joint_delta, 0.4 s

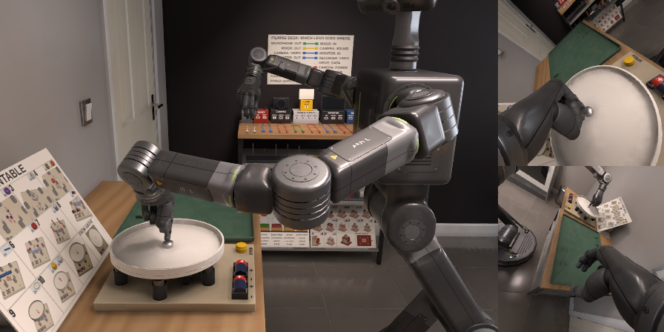R joints 60 86 -42 79 -59 97 109, 356 -508 264, 0 0 -100, 32 95 0, 36, tips 15 21 124, 24 72 125, 6 72 125, -10 40 66, -21 39 60. L joints 69 35 -64 63 103 -79 -68, 544 189 105, 0 0 -100, -1 100 0, 0, tips 21 -44 80, 18 -45 124, 6 -43 74, -10 -40 67, -22 -39 59. Torso joints 358. Base. Camera 356 1051 524, 1 -96 -28, -100 -1 1

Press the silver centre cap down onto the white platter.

R501499500500499501501500t500500500i500500500m500500500r500501500l500500499 L500500499499498497500500t500500500i499494502m500500500r500501500l500501500 B500500500
